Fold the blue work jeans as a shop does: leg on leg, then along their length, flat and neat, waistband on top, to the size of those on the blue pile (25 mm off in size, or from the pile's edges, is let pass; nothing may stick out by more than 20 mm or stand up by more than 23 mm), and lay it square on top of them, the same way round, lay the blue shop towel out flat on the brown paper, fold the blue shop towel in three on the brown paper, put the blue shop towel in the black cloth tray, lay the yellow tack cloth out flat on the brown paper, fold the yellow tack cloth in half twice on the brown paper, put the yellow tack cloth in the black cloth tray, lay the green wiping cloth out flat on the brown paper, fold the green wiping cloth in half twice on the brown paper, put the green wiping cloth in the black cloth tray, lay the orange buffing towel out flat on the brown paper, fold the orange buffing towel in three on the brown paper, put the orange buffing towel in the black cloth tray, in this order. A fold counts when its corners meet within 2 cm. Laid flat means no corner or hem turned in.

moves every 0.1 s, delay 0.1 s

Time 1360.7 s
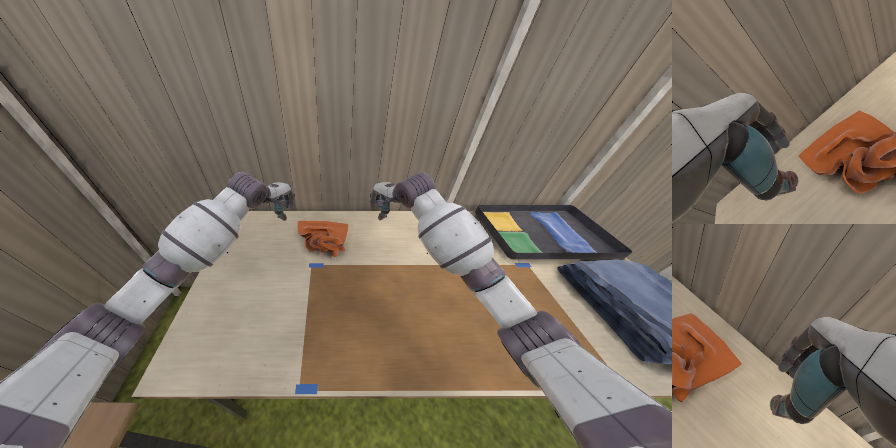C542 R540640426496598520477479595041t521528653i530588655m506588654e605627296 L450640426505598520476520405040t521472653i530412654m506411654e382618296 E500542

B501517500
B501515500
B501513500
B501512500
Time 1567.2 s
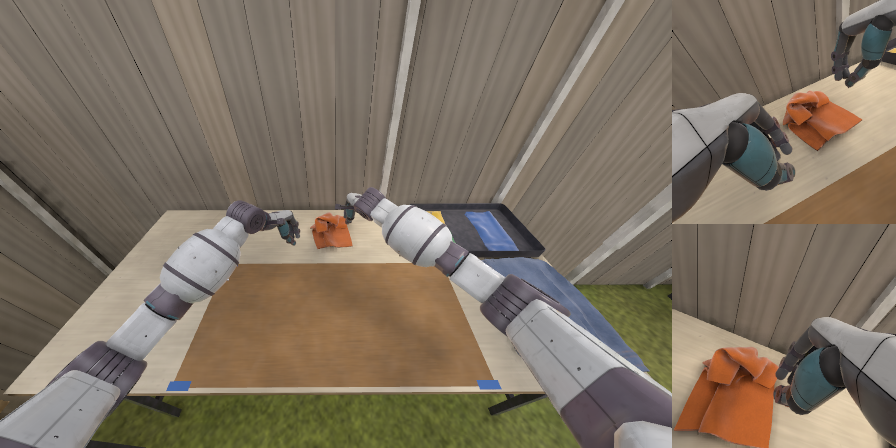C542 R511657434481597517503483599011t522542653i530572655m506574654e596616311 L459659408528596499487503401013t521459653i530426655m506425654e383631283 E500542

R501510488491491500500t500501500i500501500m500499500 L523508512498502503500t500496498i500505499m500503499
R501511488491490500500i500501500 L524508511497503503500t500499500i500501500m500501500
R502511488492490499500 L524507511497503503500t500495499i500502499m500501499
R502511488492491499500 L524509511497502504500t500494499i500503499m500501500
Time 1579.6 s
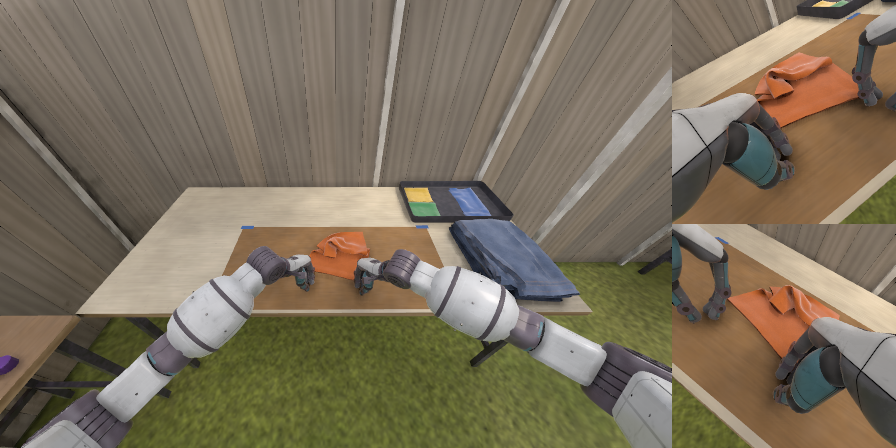C542 R521682366482598489476507597010t522542653i530573654m506572654e629620277 L472682370519598489478493403010t522457653i530427654m506427654e382641263 E500542

R501501481 L501501481
R500500481 L500500481
R500501481 L500501480
R500500481e507498492 L500500480
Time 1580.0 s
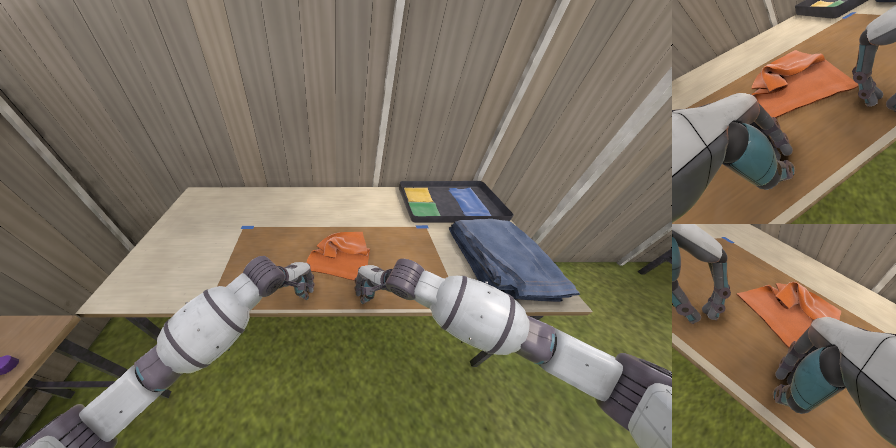C542 R521683358482598489476507597011t522542653i530573654m506573654e632620272 L472682361519598489479493403010t522457653i530427654m506427654e379641258 E500542

R500500481 L500500480499499500500
R500501482 L500500481
R500500485 L500501485
L500501492500500500500
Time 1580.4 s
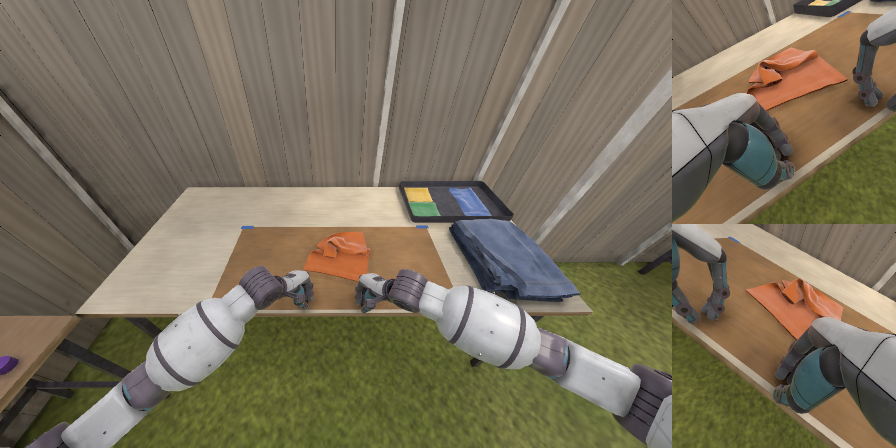C542 R521682350482598489476507597011t522542653i530573654m506573654e635620267 L472682353519598489480493402010t522457653i530427654m506427654e377641251 E500542

hold
hold
R500501500 L500500501
hold
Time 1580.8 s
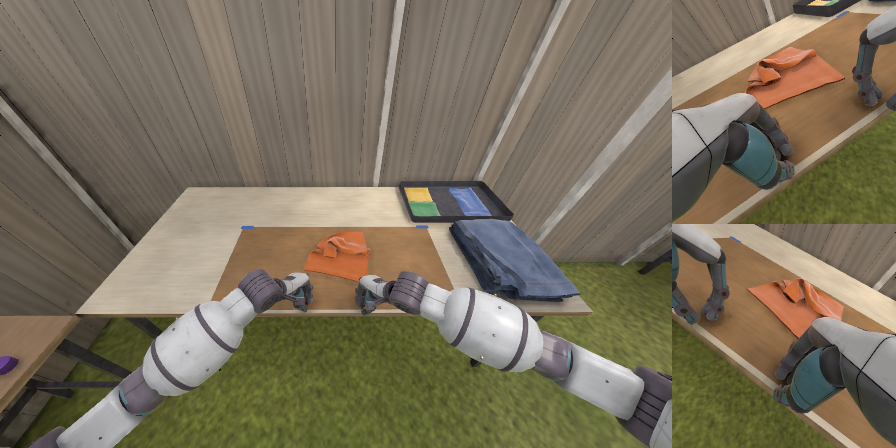C542 R522682348482598488476507597011t522542653i530573654m506573654e636620266 L472682352519598489480493402010t522457653i530427654m506427654e376641249 E500542

hold
R499499499
L499499500
hold
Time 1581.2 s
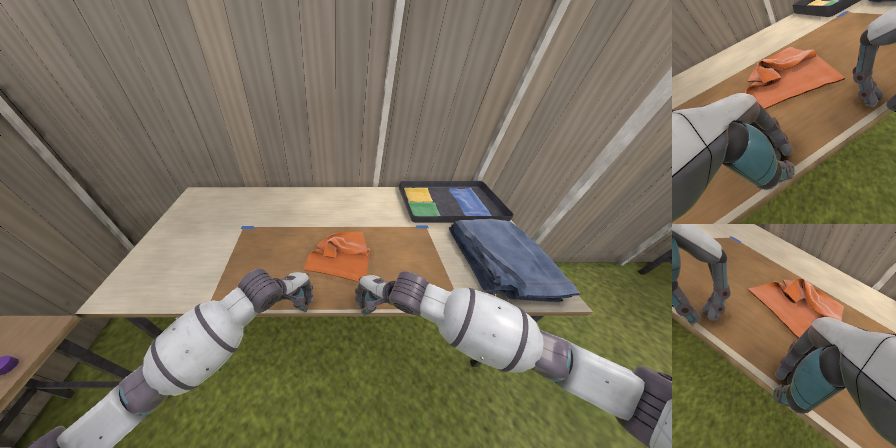C542 R521682348482598488476507597011t522542653i530573654m506573654e636620266 L472682352519598489480493402010t522457653i530427654m506427654e376641250 E500542

L500500500
hold
R500499501 L500499500
R501489509 L500492506
R502477519 L500485514
R502472527 L500482518
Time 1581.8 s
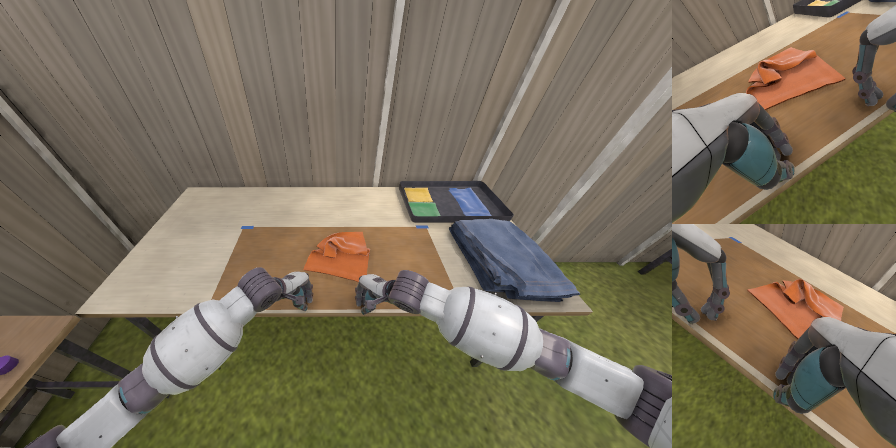C542 R521680350482598488476507597011t522542653i530573654m506573654e635619267 L472680353519598489480493402010t522457653i530427654m506427654e376641251 E500542

R501477529 L499485518
R501483533e493492522 L499490518
R502489537 L500495518
R502492538 L501498518
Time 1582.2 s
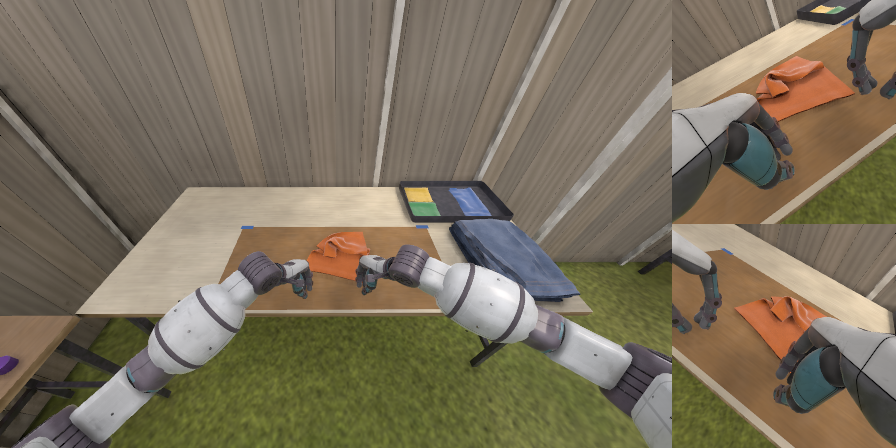C542 R522670363482598488476507597011t522542653i530573654m506573654e634616276 L472674360519598489480493402010t522457653i530427654m506427654e378640258 E500542

R501494538 L501500517
R502493539 L500497518
R502492539 L499497518
R502493538e488494521 L499498518
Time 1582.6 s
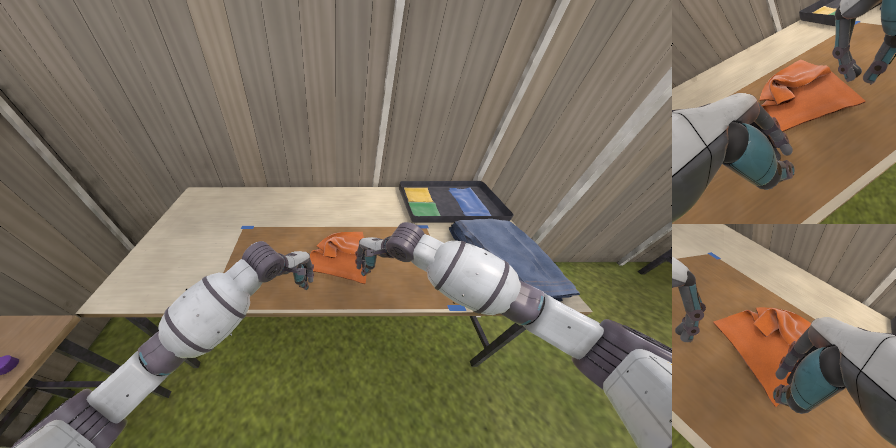C542 R523667380482598488475508597011t522542653i530573654m506573654e628615286 L472673368519597489480493402010t522457653i530427654m506427654e381639264 E500542

R501494537 L500498518
R502495538 L500499518
R501496538 L500499517
R501500538 L500502515
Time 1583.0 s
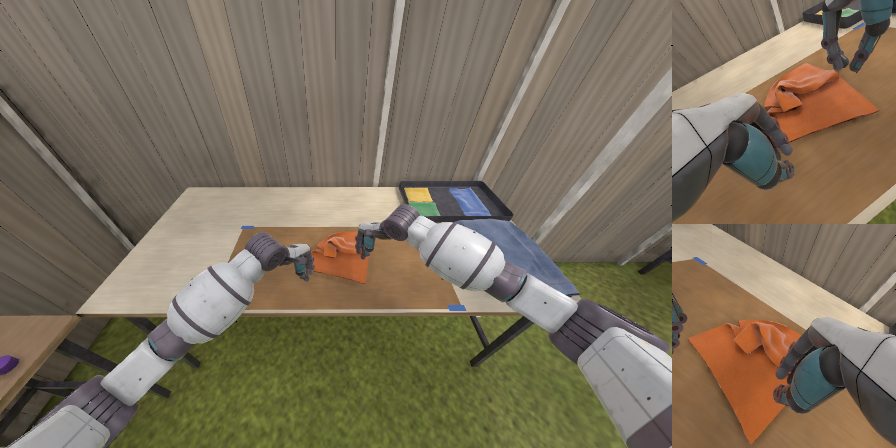C542 R524665396482598488475508597011t522542653i530573654m506573654e622613295 L472673376519597489480493402010t522457653i530427654m506427654e383639270 E500542

R500505537 L501503513
R499506537 L501504511
R500506538e479495520 L500503512
R500506538 L500503512
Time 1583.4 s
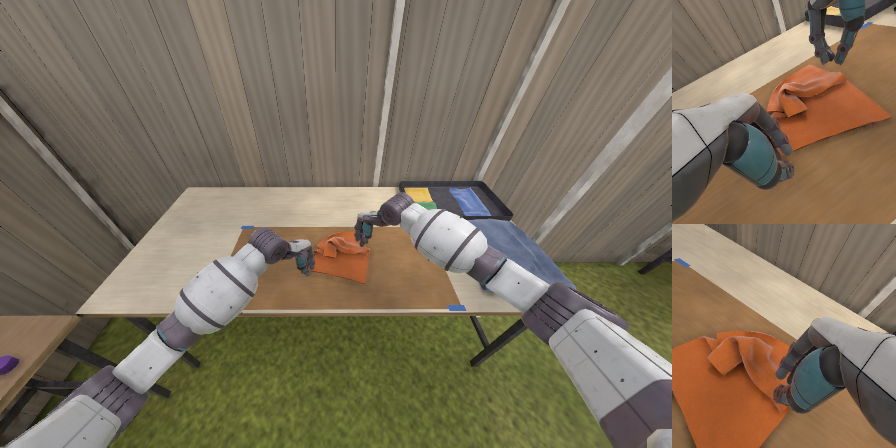C542 R524666413482597487475508597011t522542653i530573654m506573654e612612304 L473674382519597489480493402010t522457653i530427654m506427654e386639274 E500542

R500507538 L500503512
R499510536 L500505511
R499512534 L500506510
R499522525 L501510508
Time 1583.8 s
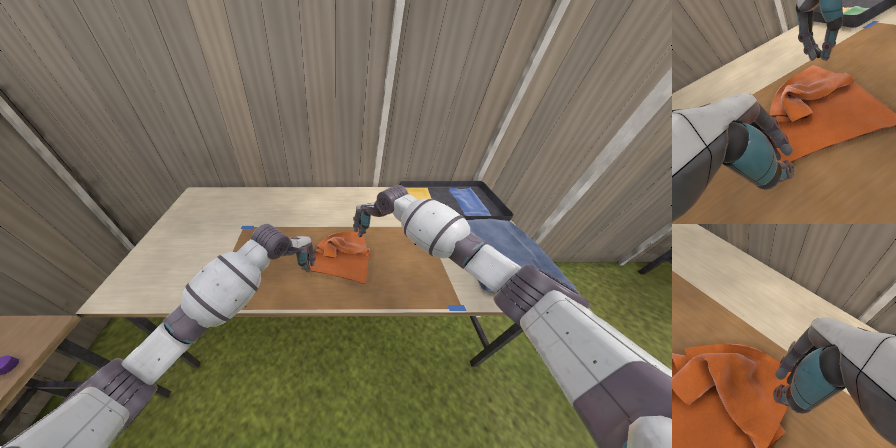C542 R524669430481597487475508597011t522542653i530573654m506573654e601609314 L473675388519598489480493402010t522457653i530427654m506427654e388638277 E500542

R500530516 L501513506
R501524507 L500510503
L500503501
R500499500
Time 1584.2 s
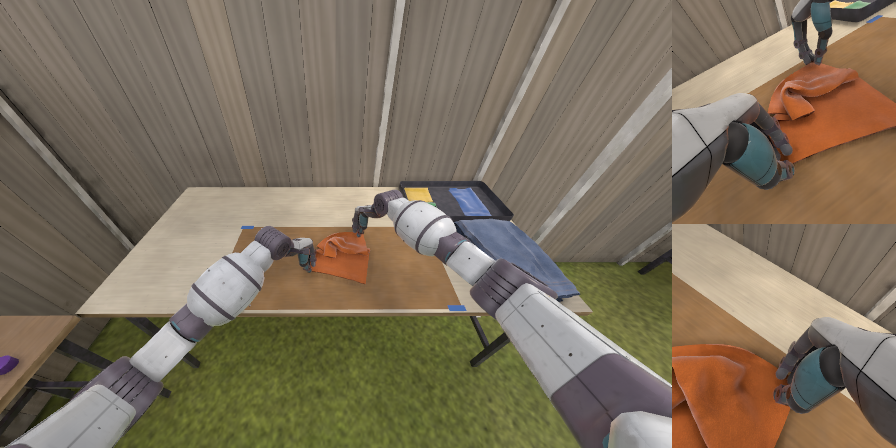C542 R524679437481597487475508597011t522542653i530573654m506573654e592611317 L473680390519597488480492402010t522457653i530427654m506427654e390639277 E500542

hold
hold
hold
R500500502 L499500501
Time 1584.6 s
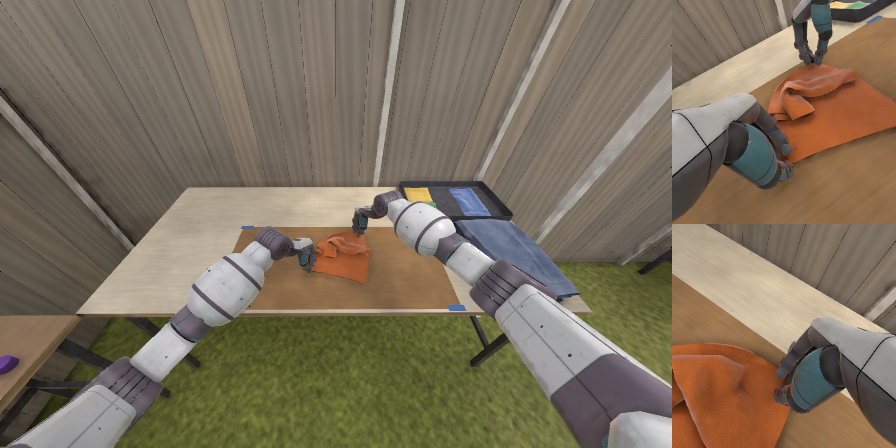C542 R524679438482598488475507597011t522542653i530573654m506573654e592611317 L473680390519598489480493402010t522457653i530427654m506427654e390639278 E500542

R500500502
hold
hold
hold
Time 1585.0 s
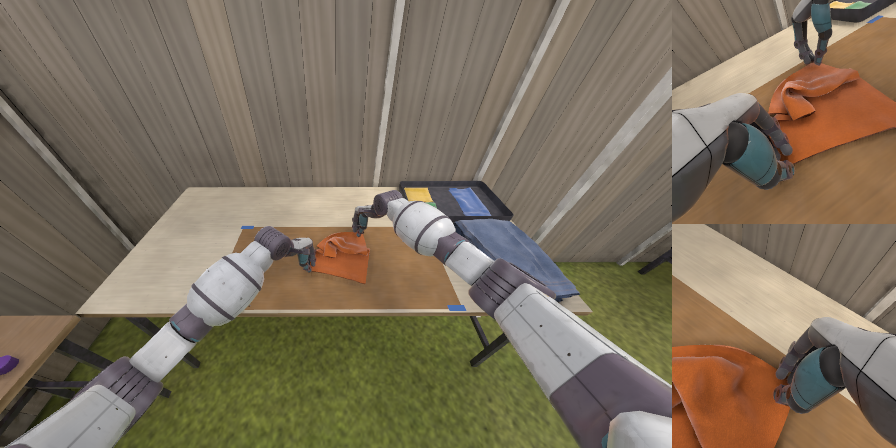C542 R524679438482598488476507597011t522542653i530573654m506573654e591611318 L473680390519598489480493402010t522457653i530427654m506427654e390639277 E500542

R500504500 L500503500
R500508500 L500505501
R500509500 L500506500
R500507501 L500505500
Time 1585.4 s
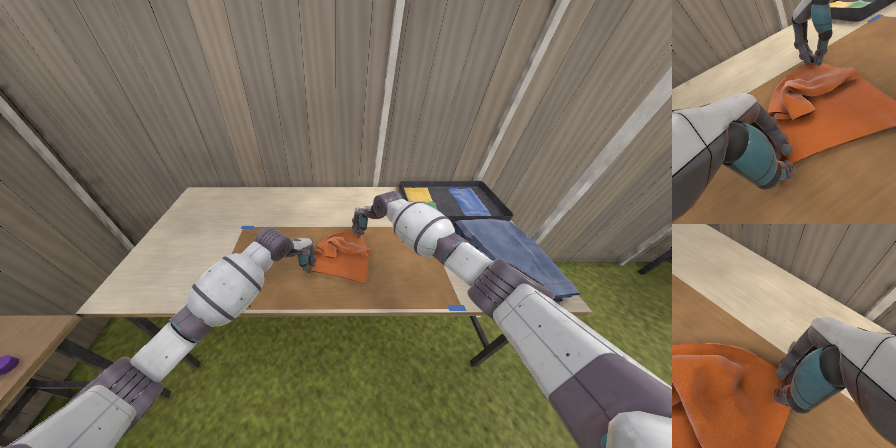C542 R524681438482598488476507597011t522542653i530573654m506573654e590611318 L473681391519598489480493402010t522457653i530427654m506427654e390639277 E500542

R500504501
L500502500
Rm499500501
hold
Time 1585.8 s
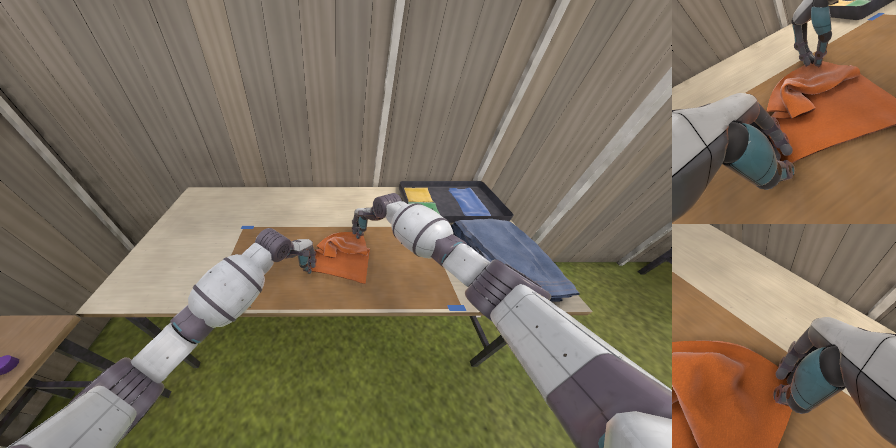C542 R524683439482598488476507597010t522542653i530573654m506573654e590612318 L473683391519598489480493402010t522457653i530427654m506427654e391640277 E500542

L500501499m500500501
Rm500501501 L499501494
R501501501 L499501489
Rm500502501 L499502487
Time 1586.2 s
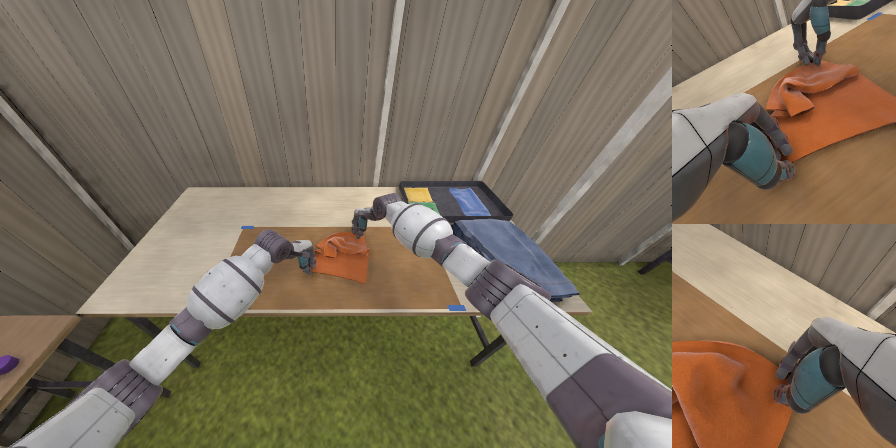C542 R523683439482598488475507597010t522542653i530573654m506572654e589612318 L472683389519598489480493402010t522457653i530427654m506427654e390640276 E500542

R500501502 L500502487
L500501487
R500501502m500503501 L500501487
L500501487
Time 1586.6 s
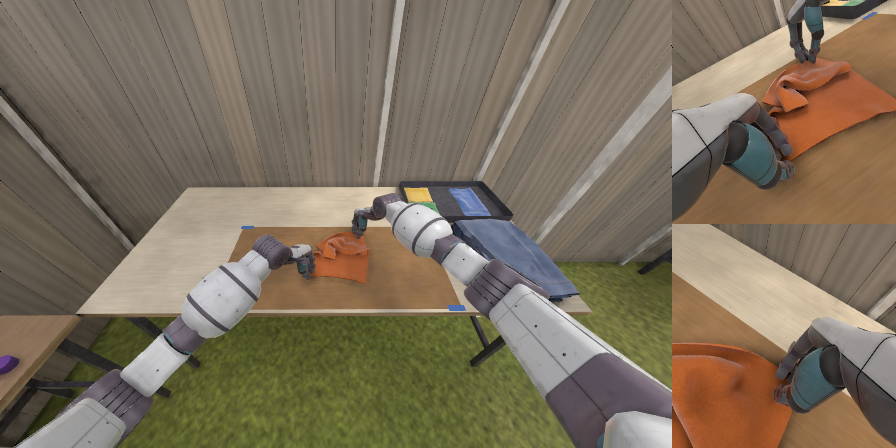C542 R524683439482598488476507597010t522542653i530573654m506571654e589612318 L472683384519598490480493402010t522457653i530427654m506427655e388641272 E500542

R500501502m500504502 L500501487
L500501486
Rm500505502 L499501486
R500501501 L499501487
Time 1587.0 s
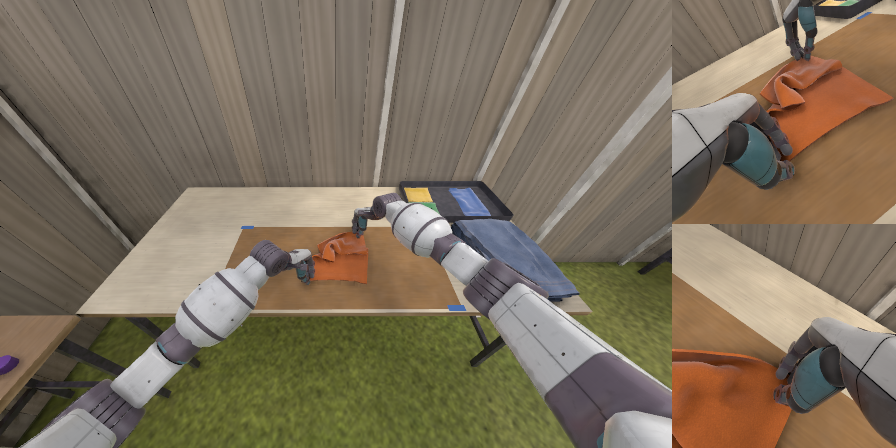C542 R524683440482598488476507597010t522542653i530573654m506572654e588611318 L472682378519598489480493402010t522457653i530427654m506427655e386641268 E500542

R500501502 L500501487e493499493
Rm499505502e500497503 L500501487
R499502502 L500501487m499500500
R500501502 L500501486
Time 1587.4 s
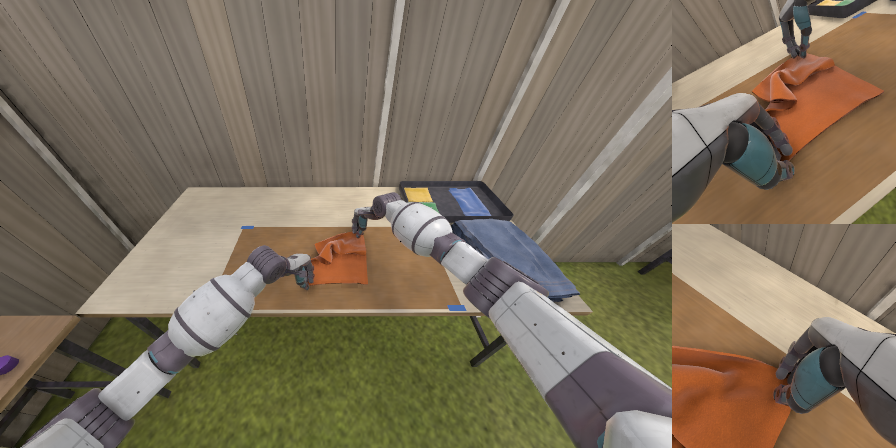C542 R524682440482598488476507597011t522542653i530573654m506573654e589611319 L472682372519598490480493402010t522457653i530427654m506427655e383641264 E500542

R500502501 L501502486
R500502501m500503502 L500501487
R500502502 L500501487
L500502487m501500500
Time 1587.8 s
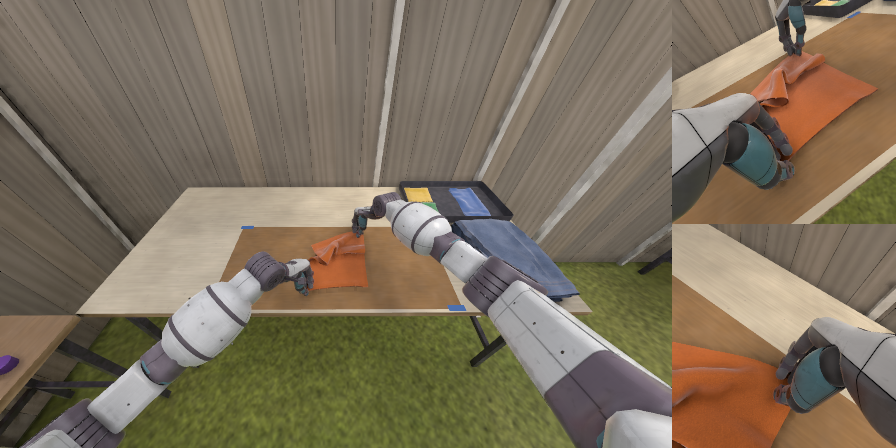C542 R524683441482598488476507597011t522542653i530573654m506573654e588610319 L472682366519598489480493402010t522457653i530427654m505427655e381641260 E500542

R499502502 L500501487
L500501487
R500502502 L500501487
L500501487
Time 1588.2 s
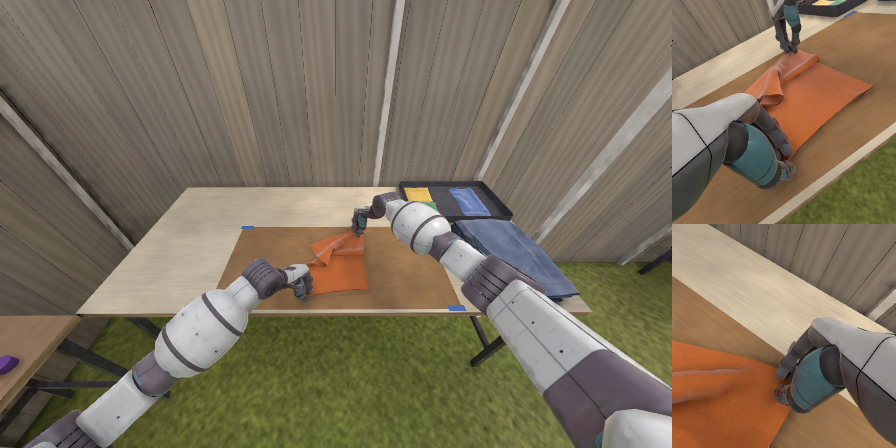C542 R523683441482598488476507597010t522542653i530573654m506573654e587610320 L472683360519598489480493402010t522457653i530427654m506427654e379641256 E500542

R500502502 L500501487
L500501487
R500502502 L500502488
L499501493
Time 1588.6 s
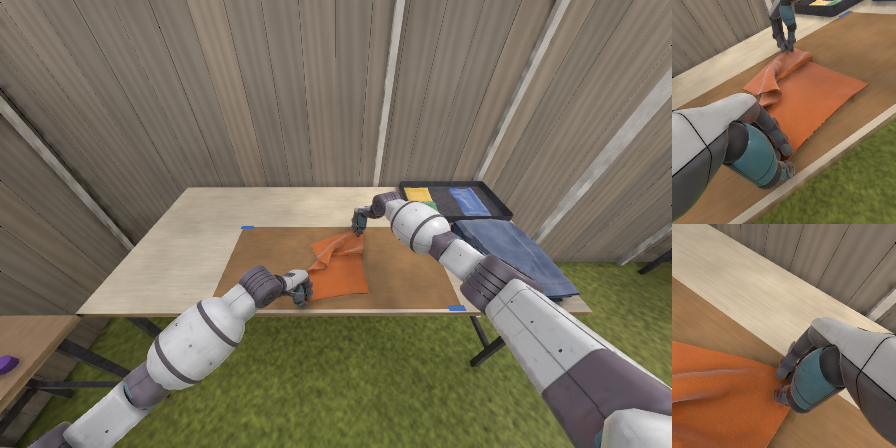C542 R523683442482598488476507597010t522542653i530573654m506573654e587610320 L472683355519598489480493402010t522457653i530427654m506427654e377641252 E500542

hold
Rm500505502
hold
R500499500 L500499501
R500486499 L500487502
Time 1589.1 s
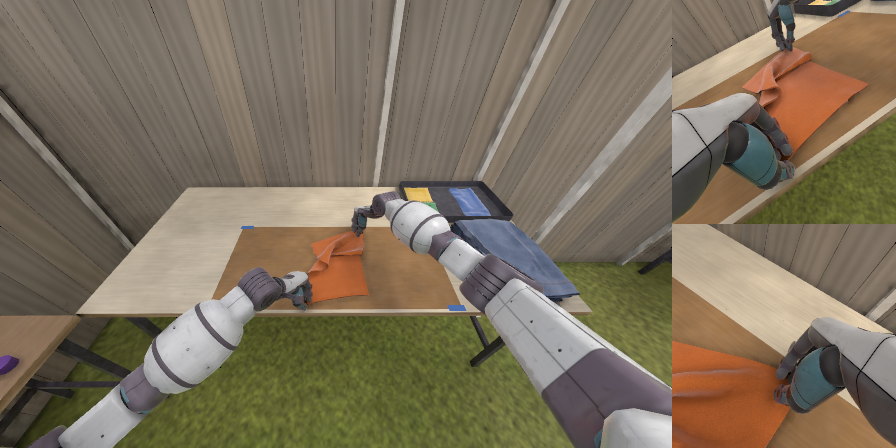C542 R523683442482598488476507597010t522542653i530573654m506573654e587610320 L472683353519598489480493402010t522457653i530427654m506427654e376641250 E500542

R500472498 L500475504
R501470490m500499499 L500472512
R501480479m500497498 L501479518
R502490470m500496498 L501486525
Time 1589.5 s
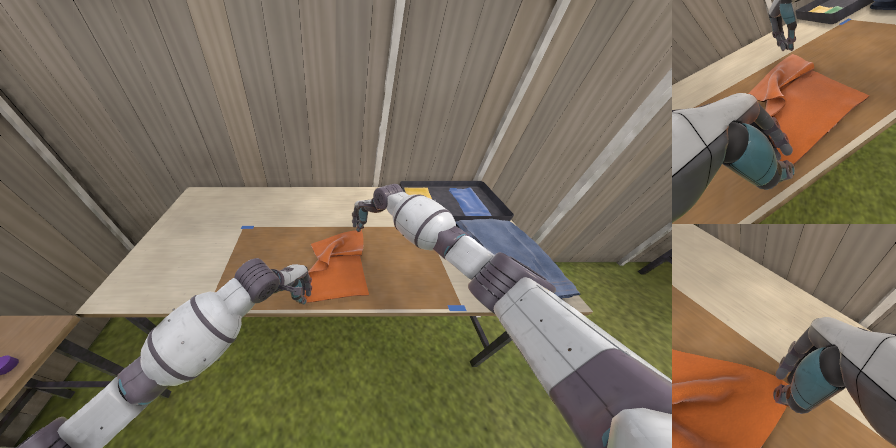C542 R524673440482598489476506597013t522542653i530573654m506577656e592608319 L471674356519598490480494402010t522457653i530427654m506427655e376640254 E500542

R502491467e531504482 L500488531
R503493465 L500489533
R503494464 L501490532
R502493464 L500490532
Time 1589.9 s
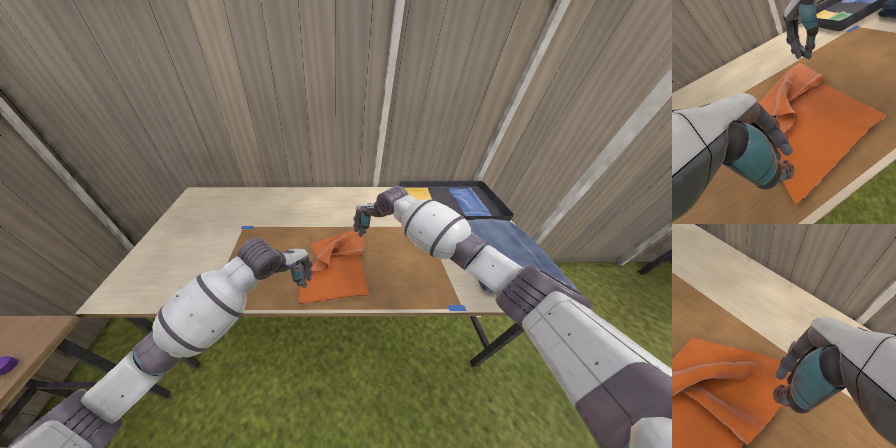C542 R524668426482598489476506597011t522542653i530573654m506573654e605610311 L472668368519597489480493402010t522457653i530427654m506427655e380639265 E500542

R501493464 L500490532
R501494464 L500491532
R501495464e522499482 L500493532e509492524
R500500464 L502498530
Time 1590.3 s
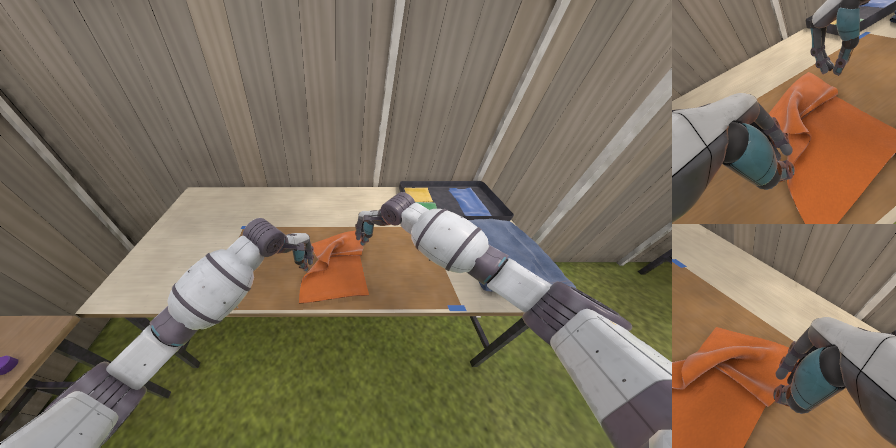C542 R525665410482598489476506597011t522542653i530573654m506573654e615611302 L472664382519597488480492402010t522457653i530427654m506427655e385637276 E500542

R498505464 L504503529
R497509463 L505507528
R497507464 L506505528
R497507465 L505505528
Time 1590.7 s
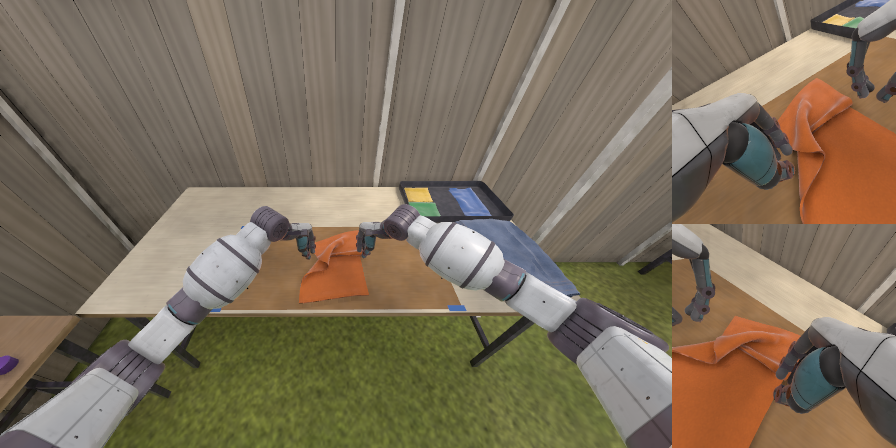C542 R524666394482598489476506597011t522542653i530573654m506573654e623613293 L473664395519597488479492402010t522457653i530427654m506427655e391634285 E500542

R497508464 L505506528
R497507464e512502482 L505507528
R497507465 L506507528
R497510467 L504510526
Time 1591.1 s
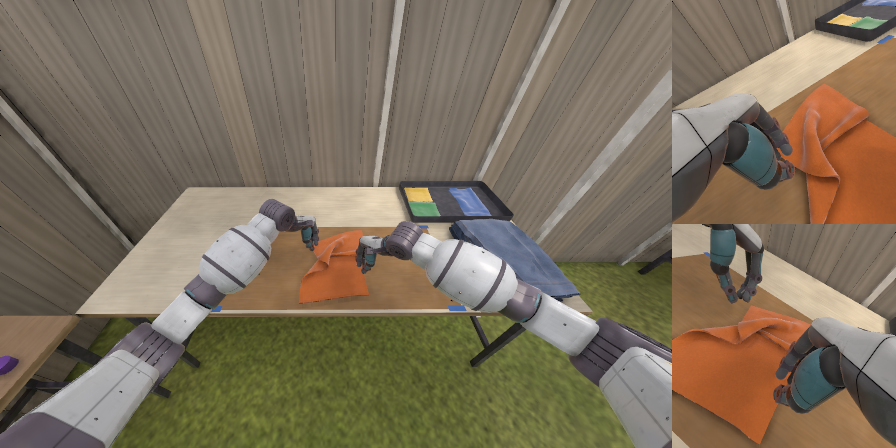C542 R523669379482598489476506597011t522542653i530573654m506573654e628615285 L476667408519597488479492402010t522457653i530427654m506427655e398633294 E500542

R497516469 L503517521
R497521474 L502525517
R497524479 L502529512
R498517488 L500521505
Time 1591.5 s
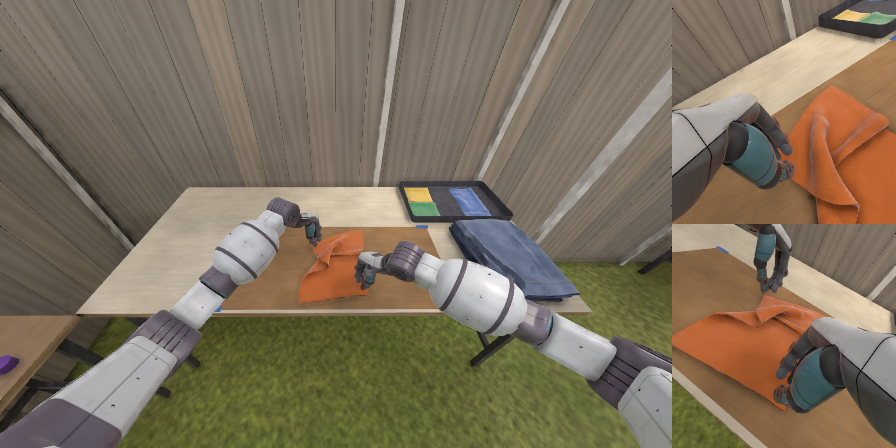C542 R522675366482598489476507597011t522542653i530573654m506573654e631618277 L477674418519597488479492402010t522457653i530427654m506427655e405631299 E500542

L500507501
hold
R500501499
hold
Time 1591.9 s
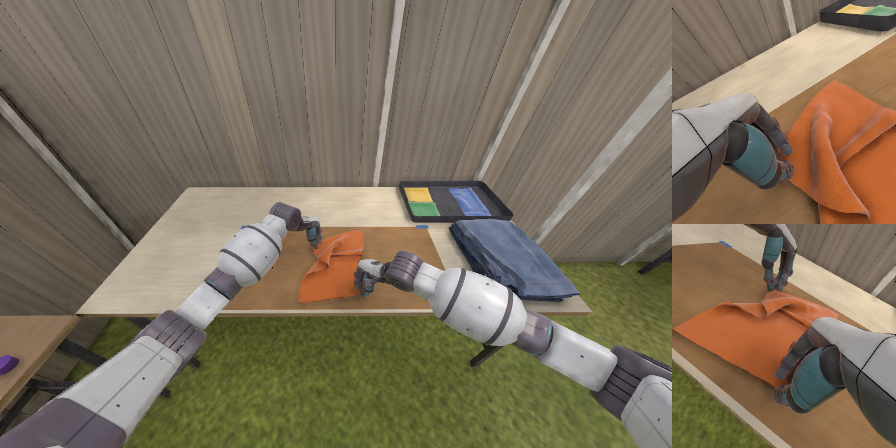C542 R521679363482598489476507597011t522542653i530573654m506573654e631620275 L478679420519598489480493402010t522457653i530427654m506427655e407632299 E500542

hold
hold
R501500500
L501501499
hold
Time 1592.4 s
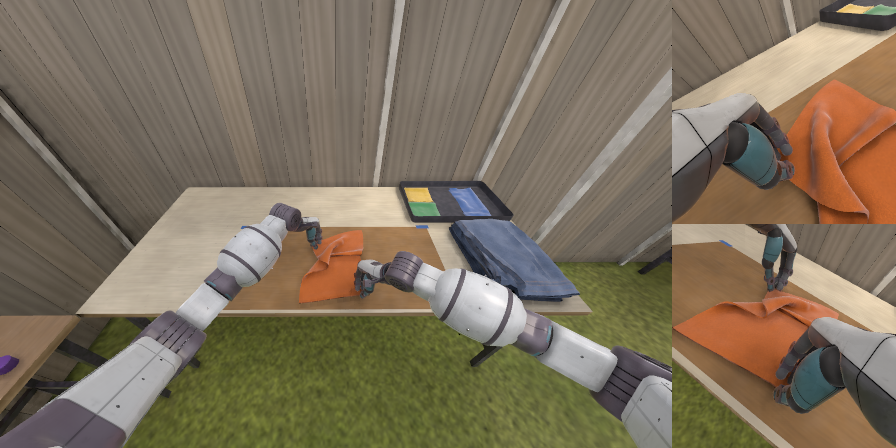C542 R521679362482598488476507597011t522542653i530573654m506573654e631620274 L478679419519598489480493402010t522457653i530427654m506427655e407632299 E500542

hold
hold
R500504499 L499504500
R500508499e500500500 L499507500
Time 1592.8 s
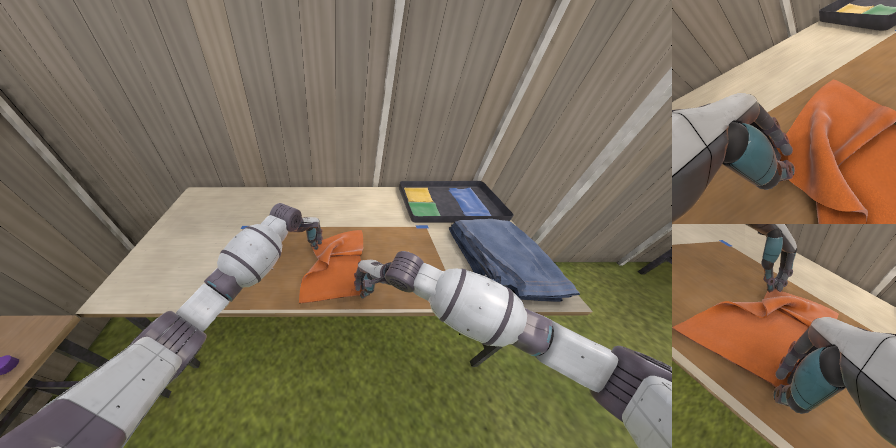C542 R521680362482598488476507597011t522542653i530573654m506573654e631620274 L478679419519598489480493402010t522457653i530427654m506427655e407633299 E500542

R500509499 L500509500
R500507501 L501507501
R500505500 L500505500
hold
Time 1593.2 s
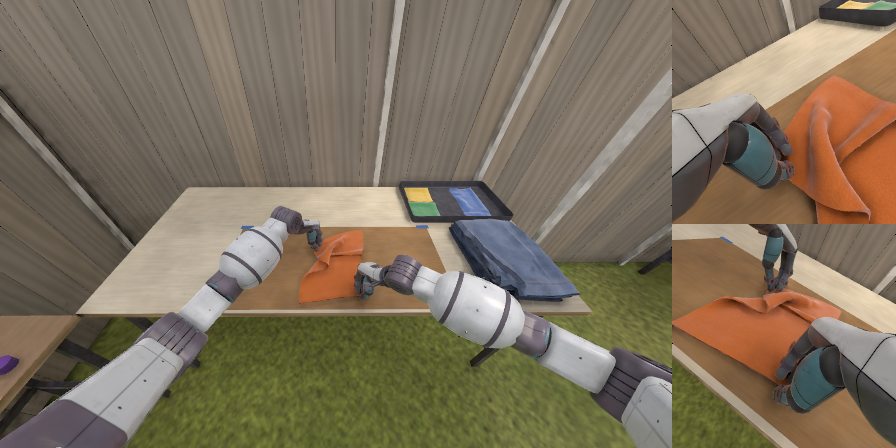C542 R521683362482598488476507597010t522542653i530573654m506572654e631620274 L478683419519598489480493402010t522457653i530427654m506427654e407633299 E500542

Rm500501501
hold
Rm500501502 L500501501
R500502498 L499501505
R501502495m500502502 L497501509
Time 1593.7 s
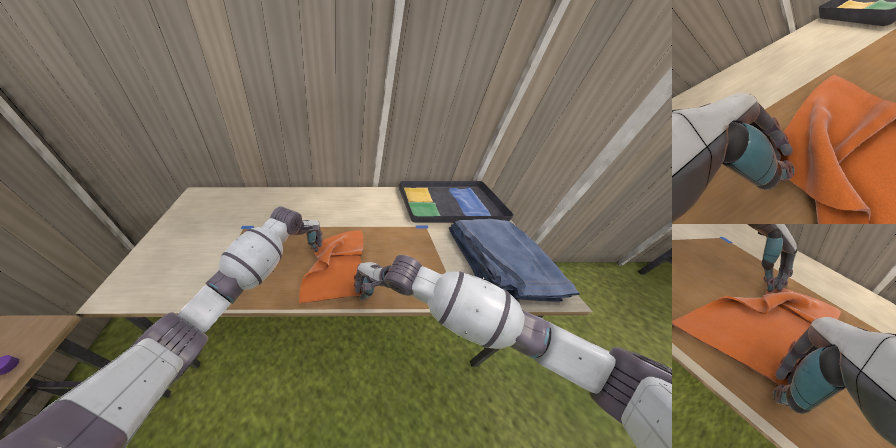C542 R521683362482598489476507597010t522542653i530573654m506572654e631620274 L478683419519598489480493402009t522457653i530427654m506427654e408633299 E500542

R501502494 L497500511m499498501
R501503495 L498500511
R501503495 L498500511m499497501
R501503494 L497500511
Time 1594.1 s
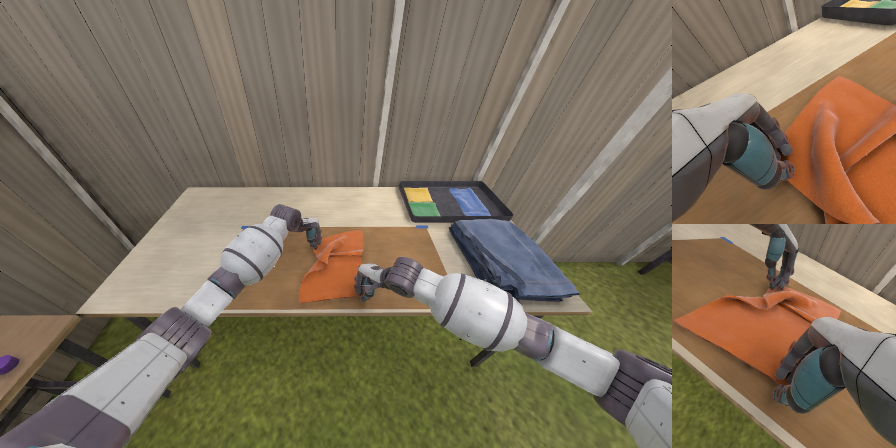C542 R522683361482598489476506597011t522542653i530573654m506573655e632620273 L477683423519598489480493402009t522457653i530427654m506429654e409632302 E500542

R500503494 L497500511m500496502
R500503494 L498501511
R501503494 L498501510
R501503494m500501500 L497501510
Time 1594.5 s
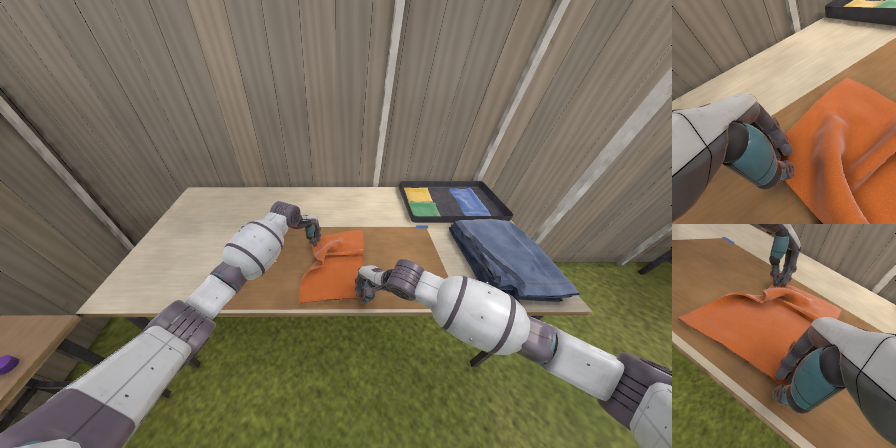C542 R522683359482598489475506597011t522542653i530573654m506573655e633620272 L476683428519597489480493402009t522457653i530427654m506428654e411630305 E500542

R501503494 L497500511m500496502
R501503494 L497501512
R501503495m499501501 L497501511m500496502
R501503495 L497501510
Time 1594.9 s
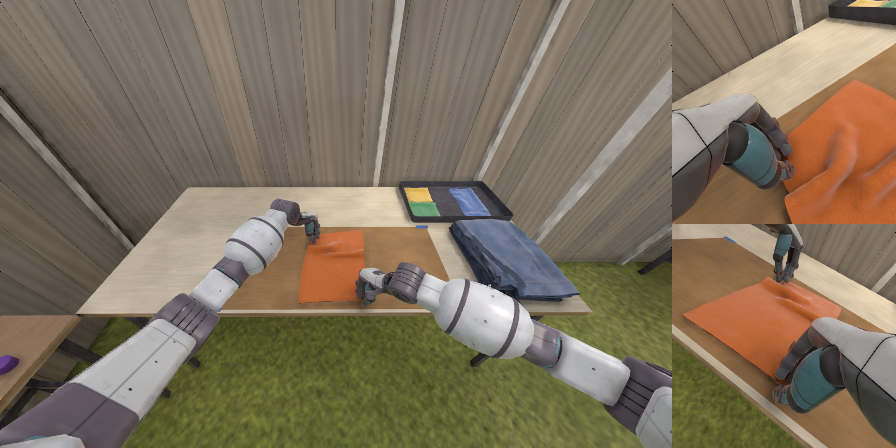C542 R522683356482598489476506597011t522542653i530573654m506573654e634620270 L474683432519598489480493402009t522457653i530427654m506428654e413627308 E500542

R501503494 L497501510m500496502
R501503494m500501501 L497501511
R501503494 L497501511
R501503495 L497501511
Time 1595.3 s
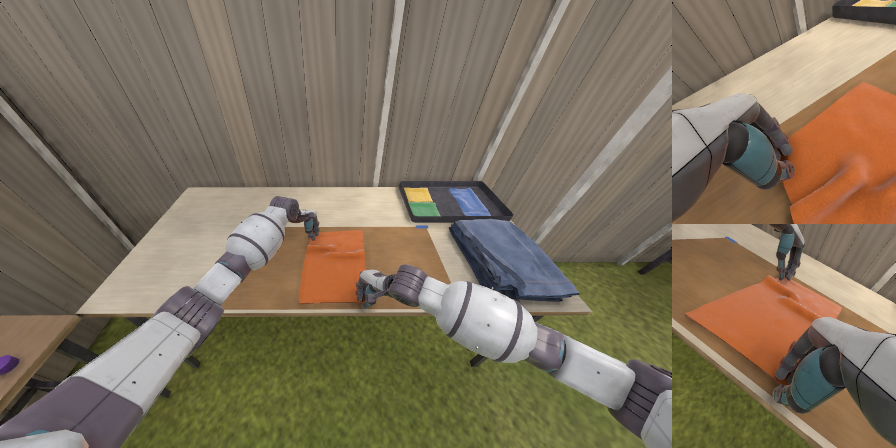C542 R523683354482598489475506597011t522542653i530573654m505573654e635620269 L473683437519597489480493402010t522457653i530427654m506427654e416625311 E500542

R501503495 L497501510
R501503495 L498501509
R500503496 L499501506
L499501503
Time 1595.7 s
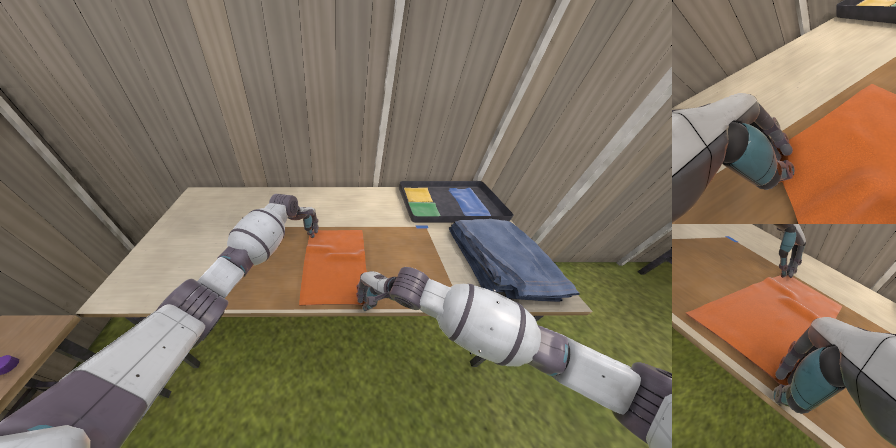C542 R523683352482598489475506597011t522542653i530573654m506573654e635619268 L472683441519598489480493402010t522457653i530427654m506427655e418622314 E500542

hold
hold
hold
R499494499 L500487495m499497501
R498485500 L500473488e481501493
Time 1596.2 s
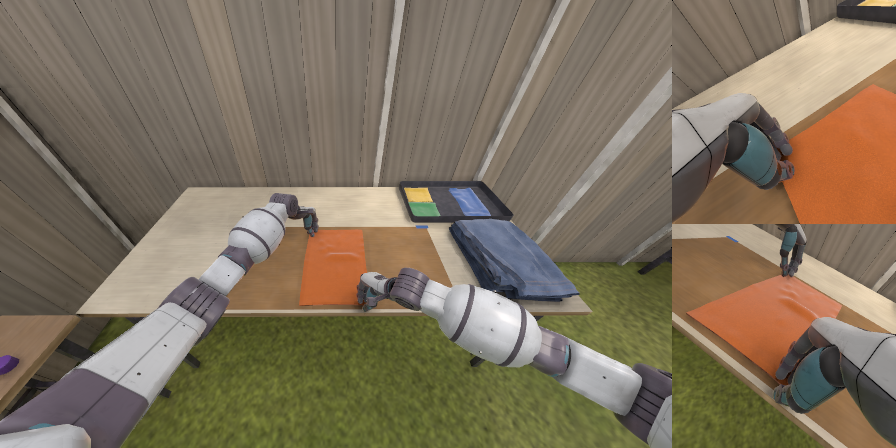C542 R523683352482598489475506597011t522542653i530573654m506573654e636619268 L472682442519598489480493402010t522457653i530427654m506426655e418622315 E500542

R498484502m501500501 L500473477m500500499
R498490502m500499500 L500483465500501500500m500503499
R499495501m500499499 L501492459
R499494502 L501491461499501500500m500502499
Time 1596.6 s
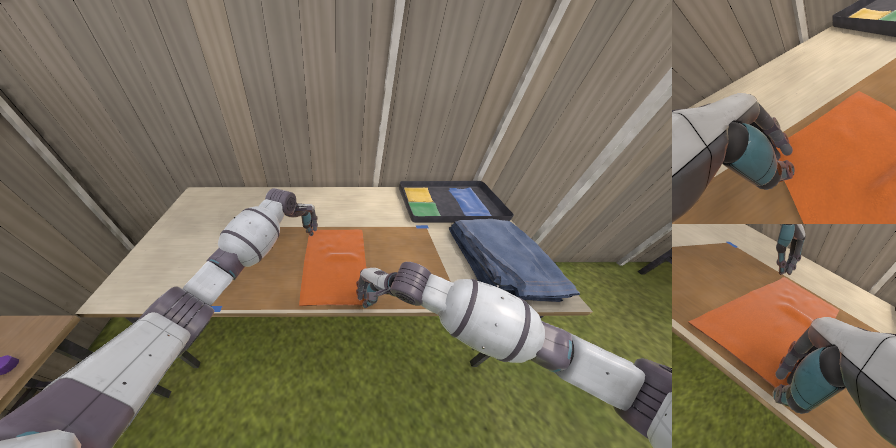C542 R522677352482598488476507597011t522542653i530573654m506574656e636618269 L472673432519598490480494402011t522457653i530427654m505425655e409625308 E500542

R500494503 L502492461
R500497504 L502495460499502499500
R499499504 L501499459
R498499503 L500500459
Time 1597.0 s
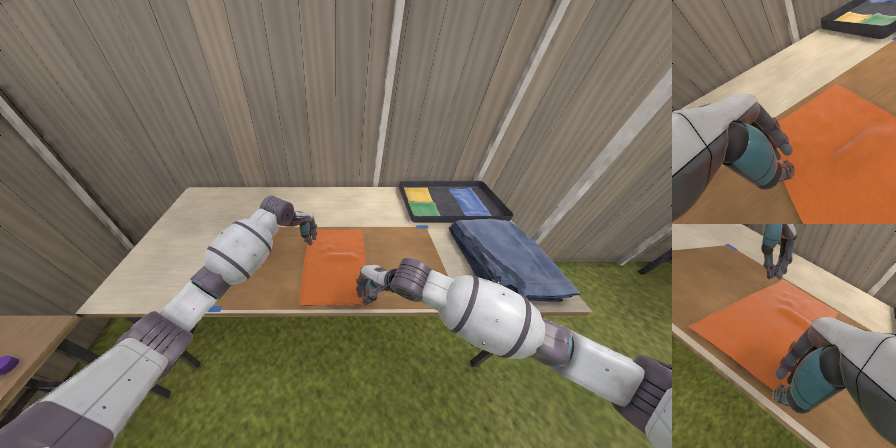C542 R522675354482598488476507597011t522542653i530573654m506573654e636618270 L473669415519598490478494403010t522457653i530427654m505427654e399631296 E500542

R499499503 L501501458
R500500504 L501501459
R500500504 L501501459499501500500e481504476
R499500503 L502501459
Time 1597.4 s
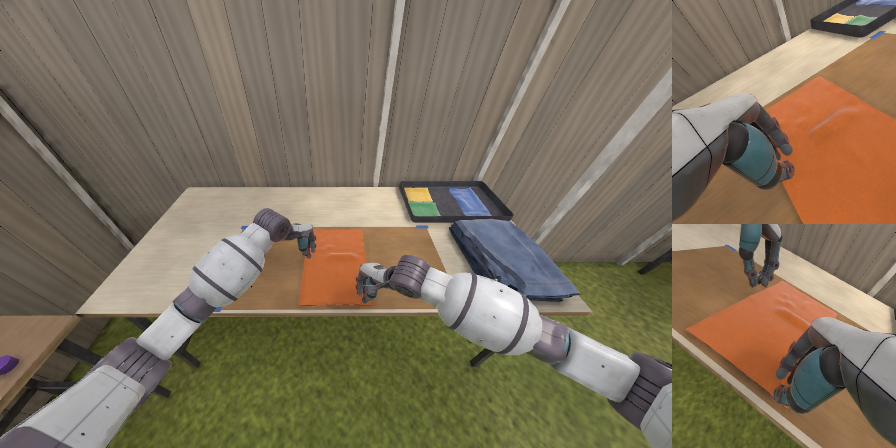C542 R522674355482598488476507597011t522542653i530573654m506573654e635618271 L473669397519598490478494403010t522457653i530427654m505427654e391636284 E500542

R499500503e499498504 L501501459
R499501504 L501503459498501500500
R499501506 L501506460
R499502506 L501510460
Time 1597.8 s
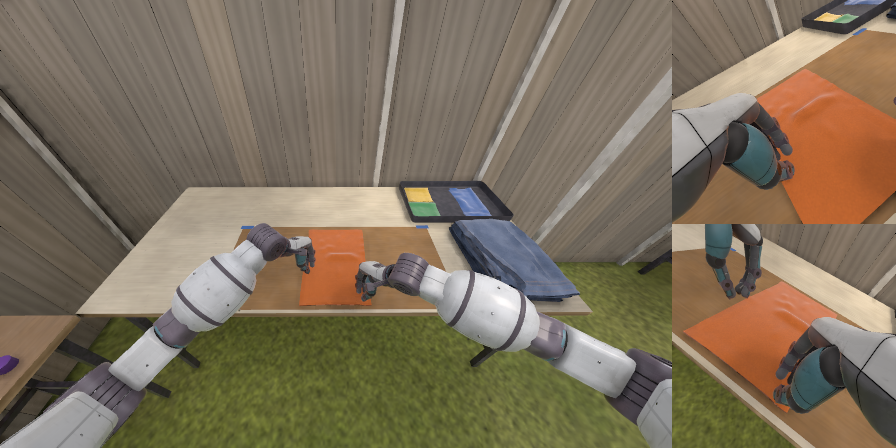C542 R521674357482598488476507597011t522542653i530573654m506573654e635617273 L473669379519598489477494403010t522457653i530427654m505427654e384637273 E500542

R499502507 L500512460
R499501507 L500510464
L500506478
R500501501 L501502493
